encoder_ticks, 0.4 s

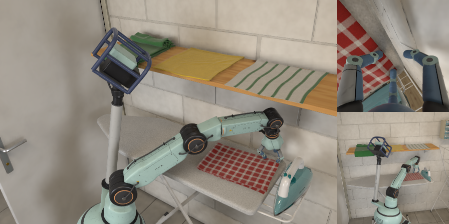R joints -4 40 38 9 78 16, 687 86 900, 18 19 -97, 96 -24 14, 54, tips 0 -34 147, 31 18 146, -30 19 146. Torso joints 72. Camera 116 -1027 1866, 7 86 -50, 99 -12 -7
2005,2499,2480,2155,2934,2226,54,0,-34,147,31,18,146,-30,19,146,72

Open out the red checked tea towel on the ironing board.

2008,2498,2495,2156,2923,2220,62,0,-41,148,31,18,147,-39,14,148,72
